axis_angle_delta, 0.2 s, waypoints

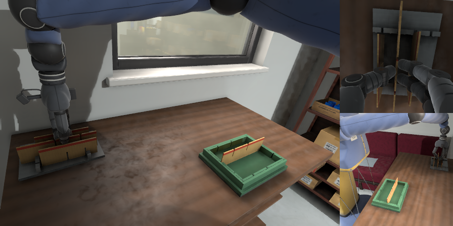R 831 249 75, 0 0 -100, 100 -2 0, 1, tips 0 -12 176, 15 12 177, -15 11 177. Camera 264 282 447, 70 -54 -46, -56 -82 11

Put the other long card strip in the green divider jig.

position: 0.0 -0.1 -0.3; gripper: 0.4; thumb: 0.0 -0.2 0.1; index: 0.0 0.0 0.1; middle: 0.0 0.1 0.1
